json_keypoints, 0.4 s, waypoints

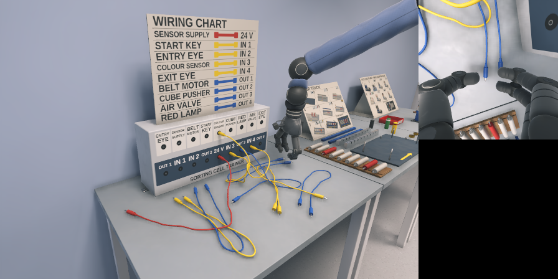R 636 -650 47, 8 -7 -99, 77 -63 11, 32, tips 0 -28 159, 15 27 160, -15 27 160. Base. Camera 294 329 493, 58 -74 -36, -79 -61 -1
{"arm": {"points": [626.0, -641.2, 166.6, 615.8, -633.7, 44.4, 655.7, -666.5, 50.1], "thumb": [0.0, -28.0, 158.7], "index": [15.2, 26.5, 159.8], "middle": [-15.2, 26.6, 159.8]}, "base": [0.0, 0.0, 0.000]}

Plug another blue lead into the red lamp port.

{"arm": {"points": [631.3, -627.7, 126.8, 629.7, -626.9, 5.4, 658.6, -650.0, 10.6], "thumb": [0.0, -21.0, 158.6], "index": [15.2, 17.9, 159.8], "middle": [-15.2, 17.9, 159.8]}}
